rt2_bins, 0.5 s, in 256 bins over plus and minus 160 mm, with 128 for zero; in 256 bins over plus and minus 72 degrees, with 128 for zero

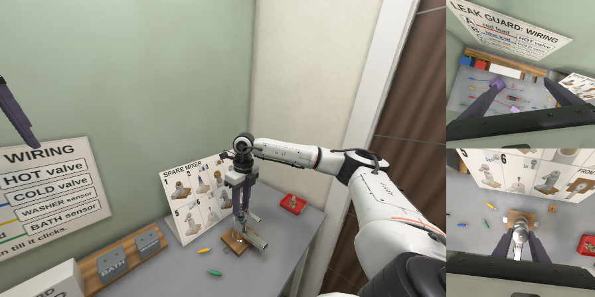R 406 -433 154, 0 0 -100, -5 -100 0, 43. L 567 64 459, 31 -8 -95, 33 -93 19, 128. Base. Camera 135 -66 554, 66 -67 -33, -71 -70 0

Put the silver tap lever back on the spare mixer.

0 128 128 127 128 128 128 190 128 128 128 128 128 128 0 128 128 128
